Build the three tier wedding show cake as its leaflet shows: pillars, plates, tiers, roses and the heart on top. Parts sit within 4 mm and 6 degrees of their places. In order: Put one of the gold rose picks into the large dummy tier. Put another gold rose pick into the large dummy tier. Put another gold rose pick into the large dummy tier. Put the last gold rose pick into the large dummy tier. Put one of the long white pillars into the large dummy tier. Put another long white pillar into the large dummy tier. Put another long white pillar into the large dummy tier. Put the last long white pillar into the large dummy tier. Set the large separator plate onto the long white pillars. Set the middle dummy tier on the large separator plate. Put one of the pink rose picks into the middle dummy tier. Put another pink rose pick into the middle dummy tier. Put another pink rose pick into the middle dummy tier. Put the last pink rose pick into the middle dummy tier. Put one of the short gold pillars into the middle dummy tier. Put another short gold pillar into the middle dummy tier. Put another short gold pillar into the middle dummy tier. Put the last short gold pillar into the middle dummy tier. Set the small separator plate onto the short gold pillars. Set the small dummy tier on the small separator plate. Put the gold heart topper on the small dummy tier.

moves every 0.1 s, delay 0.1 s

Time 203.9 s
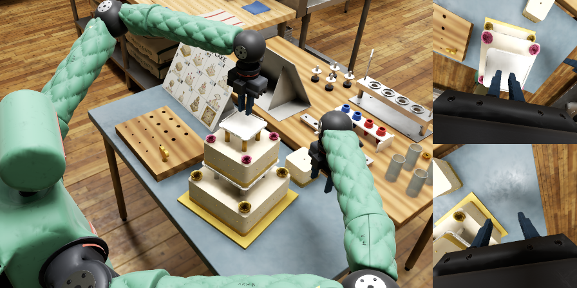C541 R580733471500600499546500411057e567674345 L522695509500600500576500435017e414652573

R503508555500496499500 L467506543e463517520
R502508555500495499513 L467505543500499500500e463518518
R502509555501495500500 L467505543e463518516
R503508556501495500516 L467506543e463519515
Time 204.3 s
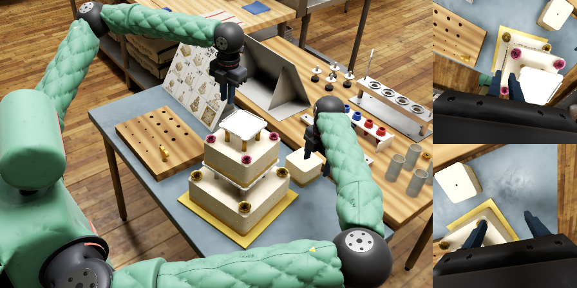C541 R582737494500600499552499414083e568675368 L509698527500600500577500436017e396657582

R503511556501495499500 L466506543e463518513
R503513556501495499511 L467506543500499501500e464517511
R503520549501495499500 L469505541e467517509
R503529543500496499500 L472504538e470516507
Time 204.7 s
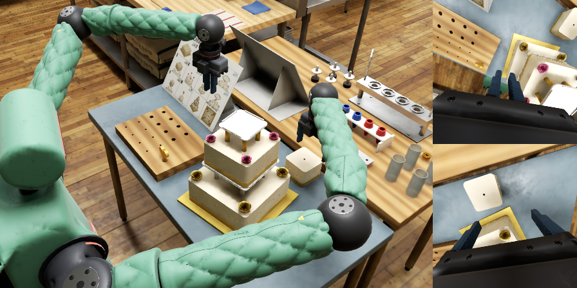C541 R583742518500600500558500418110e566679391 L496701545500600500577500436017e378664587

R502539532 L477503529
R501544521501499500500 L484502520501499500500
R502540509 L492500509
R502529502 L497499502
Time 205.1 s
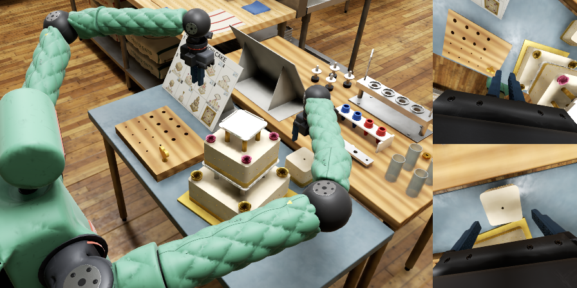C541 R584757532500600499561499421110e563688407 L486703559500600500578500437017e365669589

R500515499 L499498498
hold
hold
R500498499
